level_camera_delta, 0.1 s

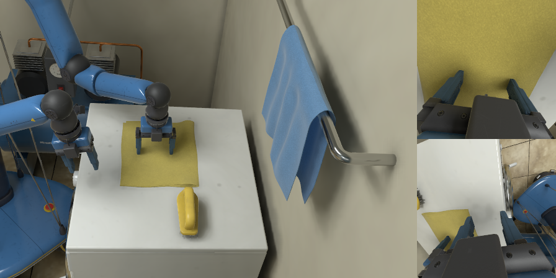R -230 1000 896, 22 97 2, -97 22 -7, 57. L -42 1094 1076, 0 100 -1, -99 0 -11, 94. Camera 1109, 8 69 72, 99 -12 0

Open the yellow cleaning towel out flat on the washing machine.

R501500500 L481507498500500500501
